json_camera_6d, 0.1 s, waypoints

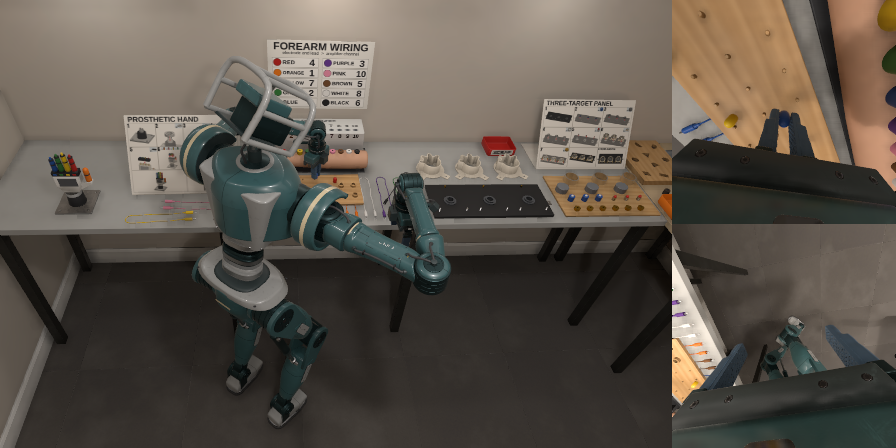R 196 34 1540, -6 71 70, 15 70 -69, 110. L -81 -199 1980, -6 70 71, 54 -57 62, 15. Base. Camera 2120, 6 -71 -71
{"right": {"position": [0.196, 0.034, 1.540], "rotation": [0.987, -0.062, 0.148, 0.148, 0.705, -0.694], "gripper": 0.110}, "left": {"position": [-0.081, -0.199, 1.980], "rotation": [-0.840, -0.421, 0.344, 0.540, -0.573, 0.617], "gripper": 0.015}, "base": [0.000, 0.000, 0.000]}

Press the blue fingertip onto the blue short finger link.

{"right": {"position": [0.196, 0.034, 1.540], "rotation": [0.987, -0.062, 0.148, 0.148, 0.705, -0.694], "gripper": 0.110}, "left": {"position": [-0.089, -0.228, 1.952], "rotation": [-0.839, -0.420, 0.345, 0.540, -0.572, 0.618], "gripper": 0.000}, "base": [0.000, 0.000, 0.000]}
